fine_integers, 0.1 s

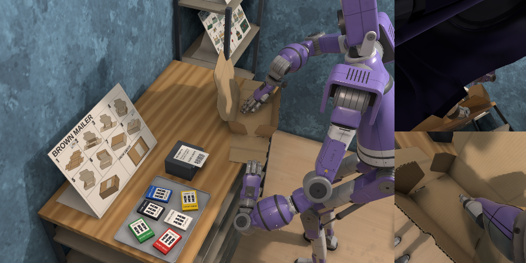R 392 -58 845, -30 -12 -95, 86 38 -32, 30, tips 55 104 74, 27 144 97, 4 153 102, -18 145 97. L 320 288 826, 22 -94 -24, -5 23 -97, 48, tips 15 -15 124, 21 -78 125, 4 -78 125, -13 -79 122. Base. Camera 67 1389 2067, 30 -66 -68, -91 -41 0
39164,-5834,84543,-15964,-24506,3958,2989,5490,10374,7408,2696,14391,9679,434,15334,10227,-1768,14528,9713,32016,28838,82580,-2732,23519,-18400,4781,1536,-1544,12422,2080,-7814,12511,421,-7836,12540,-1252,-7877,12177,0,0,0

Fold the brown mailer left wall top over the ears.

38403,-6174,83289,-15501,-23877,5065,1491,5500,10368,7410,2624,14362,9711,534,13034,12127,-1779,14557,9682,32338,27887,82475,-2747,23562,-18376,4796,1548,-1513,12425,2077,-7833,12513,419,-7865,12570,-1254,-7860,12175,-3,-4,0
